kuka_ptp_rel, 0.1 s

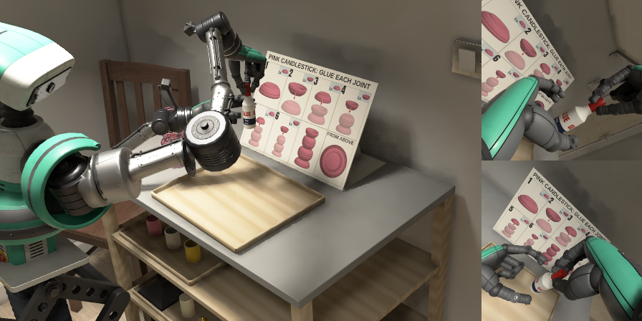R joints 114 45 -78 93 77 -86 44, 578 -161 1153, 1 0 -100, 100 8 1, 5, tips 14 36 124, 25 54 126, 6 57 125, -10 43 56, -22 42 51. L joints 37 4 -35 102 23 -28 96, 573 -134 1089, 18 -98 13, -98 -17 4, 68, tips 15 -5 125, 23 -88 126, 7 -88 125, -10 -40 63, -22 -40 56. Torso joints 230. Base. Camera -416 -1325 1821, 55 67 -50, 74 -67 -9

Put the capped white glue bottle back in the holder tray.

R: PTP_REL {A1 -0.40, A2 0.83, A3 -0.08, A4 0.72, A5 -0.11, A6 0.40, A7 -0.05}
R: GRIP(0.0)
L: PTP_REL {A1 1.85, A2 5.46, A3 -0.36, A4 2.74, A5 3.71, A6 -3.27, A7 -0.73}
L: GRIP(91.9)
L: SET_thumb({thumb_x 0.0, thumb_y 1.9, thumb_z 0.0})
L: SET_index({index_x 0.1, index_y -1.5, index_z -0.4})
L: SET_middle({middle_x 0.0, middle_y -2.2, middle_z 0.0})
L: SET_ring({ring_x 0.1, ring_y -0.1, ring_z 1.4})
